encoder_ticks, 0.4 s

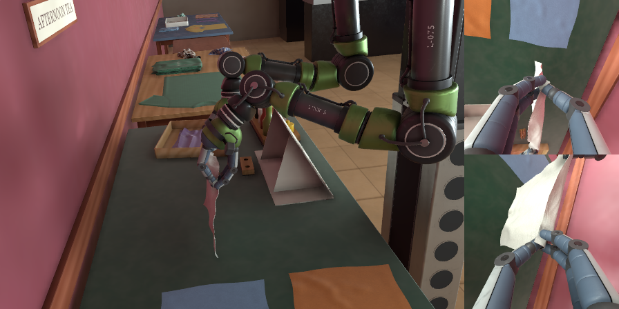R joints 3 -15 119 11 -101 -41, 442 -139 258, 53 55 -65, 54 37 76, 0, tips 0 -4 145, 12 6 147, -12 4 147. L joints -33 -12 118 -30 -64 -142, 444 63 259, 19 0 -98, 98 5 19, 0, tips 0 6 145, 12 -1 147, -12 -3 148. Torso joints 840. Base. Camera 479 959 743, -8 -90 -42, -99 12 -7
2079,1878,3400,2169,902,1579,0,0,-4,145,12,6,147,-12,4,147,1678,1912,3390,1712,1320,434,0,0,6,145,12,-1,147,-12,-3,148,840,0,0,2048

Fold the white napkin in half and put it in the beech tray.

2106,1902,3419,2219,839,1617,0,0,15,134,12,-11,139,-12,-12,138,1681,1922,3422,1714,1299,415,0,0,-14,134,12,15,138,-12,15,138,840,0,0,2048
